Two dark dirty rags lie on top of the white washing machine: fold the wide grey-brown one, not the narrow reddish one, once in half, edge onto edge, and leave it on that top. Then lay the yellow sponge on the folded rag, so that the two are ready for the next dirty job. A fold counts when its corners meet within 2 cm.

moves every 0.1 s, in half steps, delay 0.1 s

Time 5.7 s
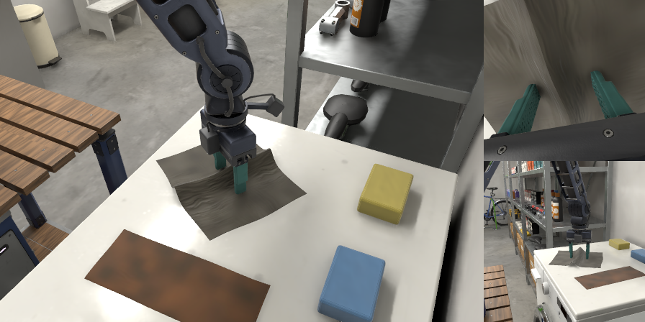C543 R492633381500600500551500414061e422471373

hold
hold
hold
hold
R500502500500500500490
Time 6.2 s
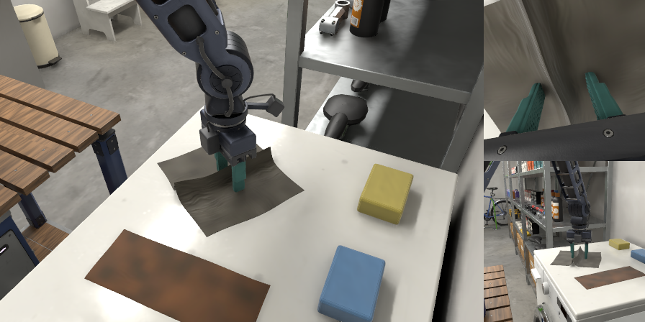C543 R492633381500600500551500414051e422471373

R500498500500500500490
R500496500500500500490
R500494500500500500490
R500494500500500500468
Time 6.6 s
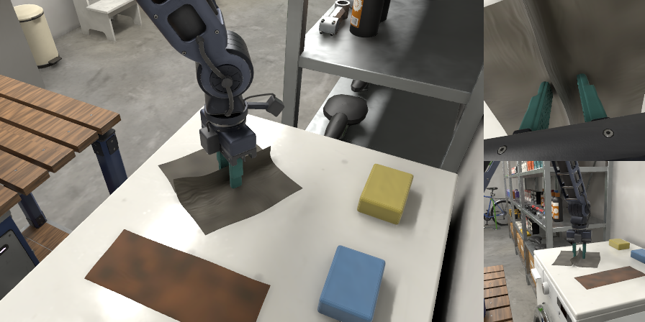C543 R492633381500600500551500414031e422471373

hold
hold
hold
hold
R498478501
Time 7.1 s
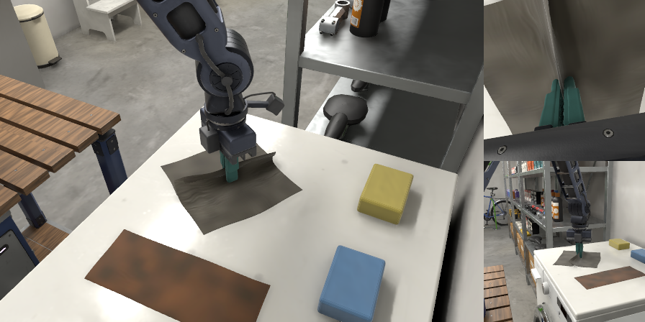C543 R492632381500600500551500414002e421471373

R496454506
R486424519
R478412534
R467408554
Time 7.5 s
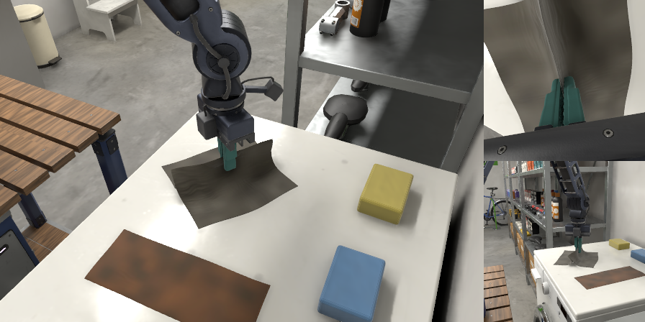C543 R491624382501600500551500414002e416467373

R460414568
R452424580
R452438580
R465460559
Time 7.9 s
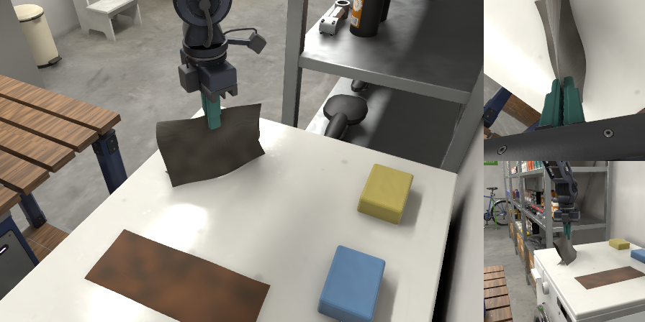C543 R484609394501600500551500414002e402459378

hold
hold
hold
R500500500
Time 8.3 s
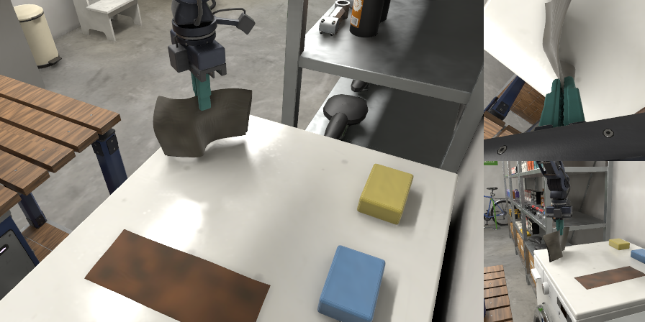C543 R481606400500600500551500414002e396457380

hold
hold
hold
hold
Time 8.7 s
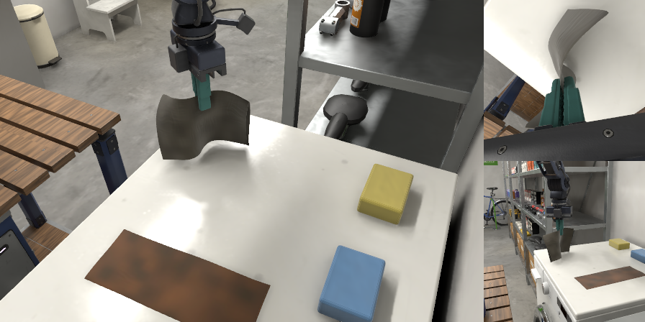C543 R481606400500600500551500414002e396457380

hold
hold
hold
R513510479509500507500
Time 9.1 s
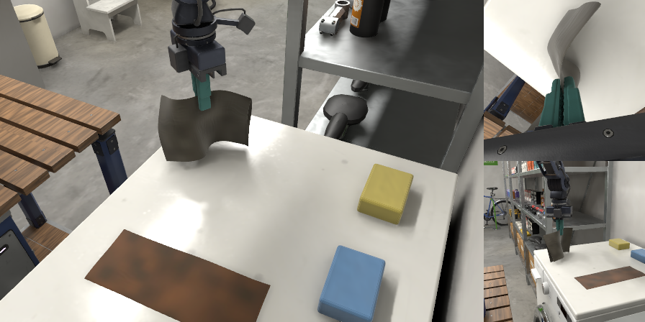C543 R481606400500600500551500414002e396457380

R525520458521500513500
R538530438530500518500
R539532435532500519500
R542536431535500520500
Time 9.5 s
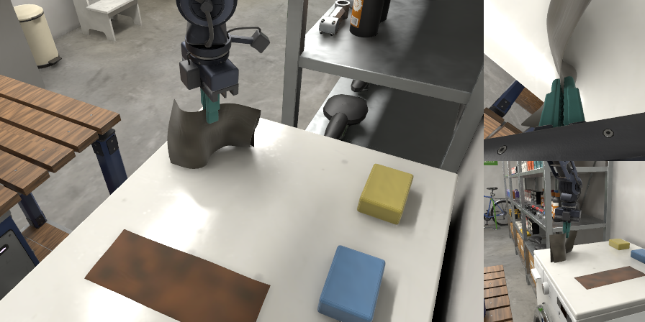C543 R485609393493599512550514415002e402460374

R542540431536500522500
R543546429536500522500
R540552432535500520500
R539556435535500520500
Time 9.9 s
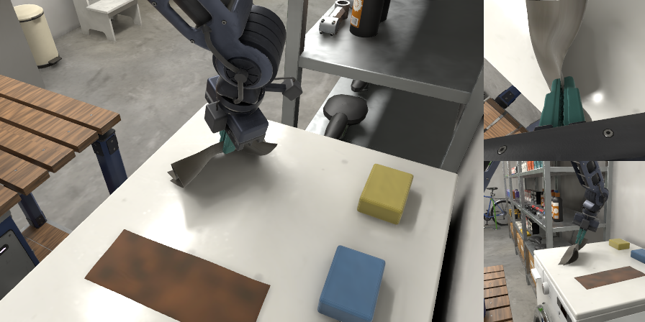C543 R492616381481593532547538420002e416469358

R535560441535500520500
R531556447533500521500
R528550455530500518500
R524534461523500514500
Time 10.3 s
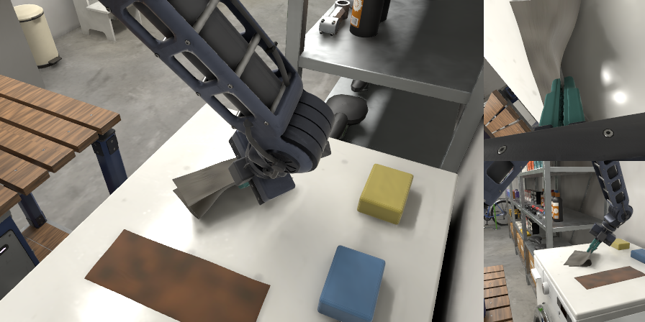C543 R498626370470581550541559430002e430484341

R522520464515500509500
R513508475509500505500
hold
hold
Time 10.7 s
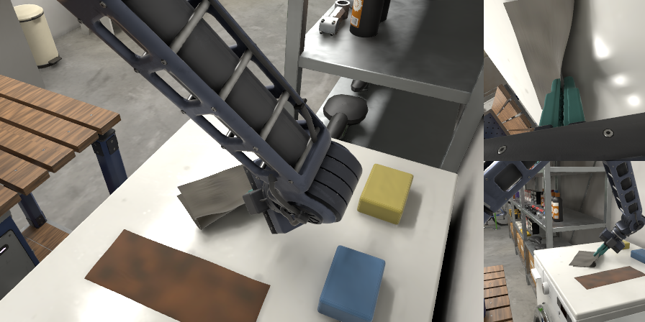C543 R502630364466574558538567436002e437494332

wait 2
R502498499498500501516
R503496497
R506490493
R505482487499500498500
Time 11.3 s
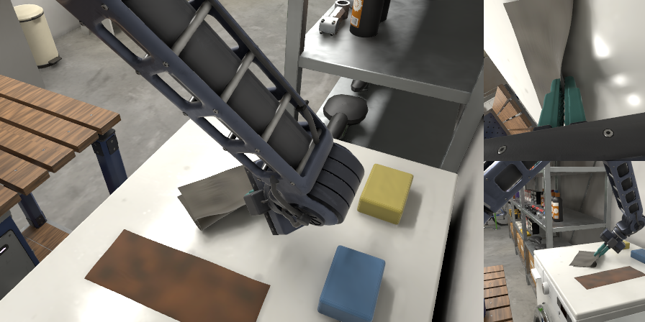C543 R502630364466574557538567436014e437494332

R499464478493500494500
R491450474485500491500
R477448477476500484500
R465456485470500481500
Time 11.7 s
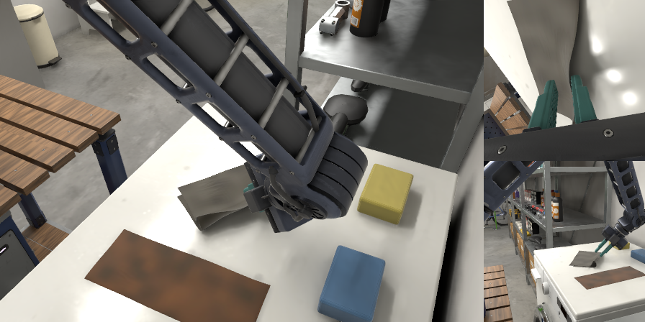C543 R502625361468577555539563434018e433490333

R456466493464500478500
R452474499463500479500
R451480502463500479500
R449484503464500477500
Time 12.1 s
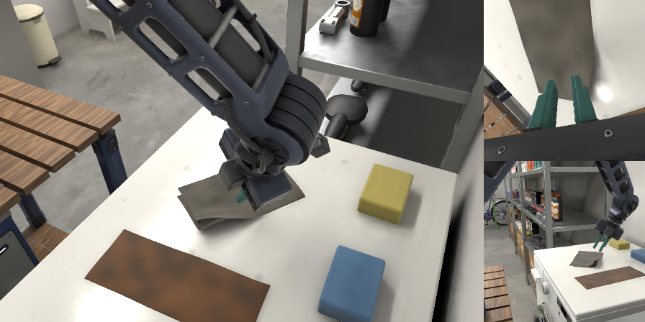C543 R495618359478590538546544423018e421476344

R447488504464500477500
R445494504462500477500
R450506506463500479500
R459516505465500480500
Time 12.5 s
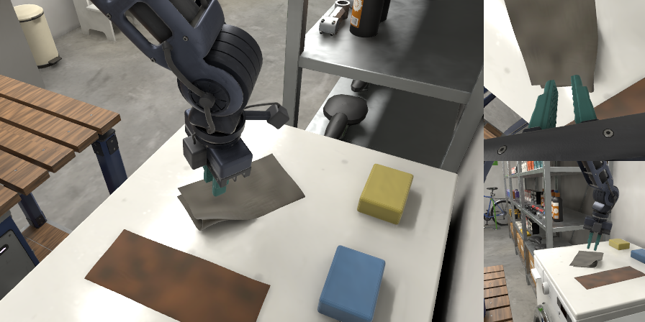C543 R486616360491598517550519415018e408465357

R473516503477500486500
R487510501486500493500
hold
hold
